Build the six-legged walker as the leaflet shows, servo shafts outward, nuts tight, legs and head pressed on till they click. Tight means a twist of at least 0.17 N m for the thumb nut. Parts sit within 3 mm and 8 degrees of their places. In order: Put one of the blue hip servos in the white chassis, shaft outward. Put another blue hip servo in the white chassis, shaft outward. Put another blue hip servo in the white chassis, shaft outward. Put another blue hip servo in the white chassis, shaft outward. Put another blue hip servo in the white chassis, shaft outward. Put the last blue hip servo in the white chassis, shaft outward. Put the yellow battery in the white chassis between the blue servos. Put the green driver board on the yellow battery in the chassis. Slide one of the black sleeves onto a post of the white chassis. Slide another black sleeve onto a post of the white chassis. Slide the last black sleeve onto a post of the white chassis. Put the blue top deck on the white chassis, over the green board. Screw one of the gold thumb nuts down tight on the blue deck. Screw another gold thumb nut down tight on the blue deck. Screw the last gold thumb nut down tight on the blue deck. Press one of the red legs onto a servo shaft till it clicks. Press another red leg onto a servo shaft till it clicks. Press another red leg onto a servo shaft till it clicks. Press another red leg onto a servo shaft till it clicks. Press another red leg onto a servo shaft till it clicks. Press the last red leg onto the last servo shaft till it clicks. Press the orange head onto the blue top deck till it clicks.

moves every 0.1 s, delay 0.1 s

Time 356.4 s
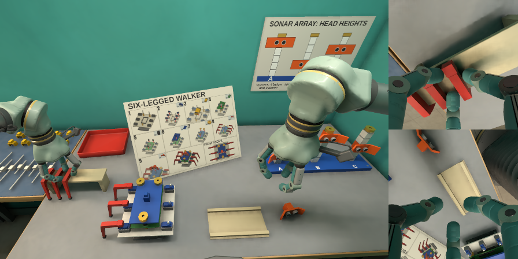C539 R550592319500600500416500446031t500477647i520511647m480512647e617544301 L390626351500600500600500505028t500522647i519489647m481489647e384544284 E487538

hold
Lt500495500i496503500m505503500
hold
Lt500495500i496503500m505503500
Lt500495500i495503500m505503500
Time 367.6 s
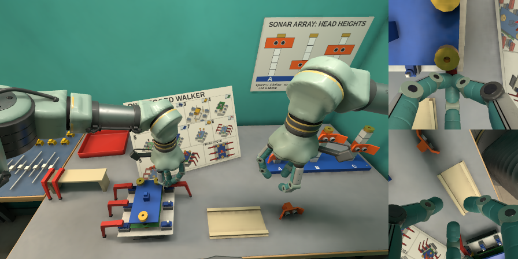C539 R549592319500600500416500446031t500477647i520511647m480512647e616544302 L479622341500600501446499584000t500504646i506495646m494495647e423540305 E487538

Lt500490495i490507493m511508493
Lt500493497i493505496m507506496
hold
L499509497t500495498i495504497m506505497
L499502497t500504500i502500499m498501499
L499496497t500515500i510496500m490496500
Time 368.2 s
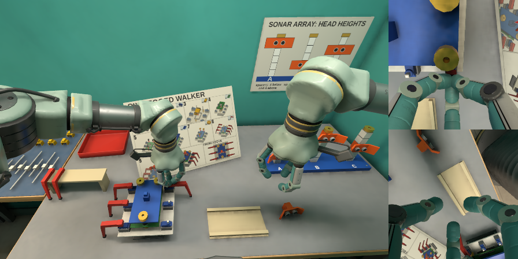C539 R549592319500600500416500446031t500477647i520511647m480512647e616544302 L479622341500600501446499584000t500504646i507495646m494495646e423540305 E487538

L499490497t500518500i512495500m487494500
L493479498500504500500t500517501i510495501
L483468499500511500500t500508501
L465466501500521500500t500502500
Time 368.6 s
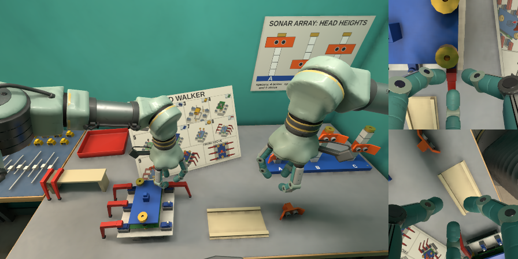C539 R549592319500600500416500446031t500477647i520511647m480512647e616544301 L477618340500600500450500586027t500523647i518490646m482489646e422536303 E487538

L447474504500532500500t500499500
L432485506500541500500
L424494506500546500500
L422499506500548500500
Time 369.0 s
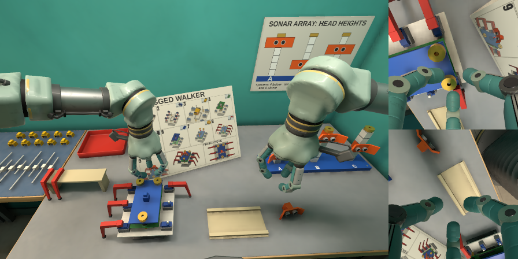C539 R549592319500600500416500446031t500477647i520511647m480512647e616544301 L458611342500600500488500599028t500522647i519489646m481489646e408531297 E487538

L422501506500548500500
L423501506500548500500
L423501506500548500500
L422501507500549500500
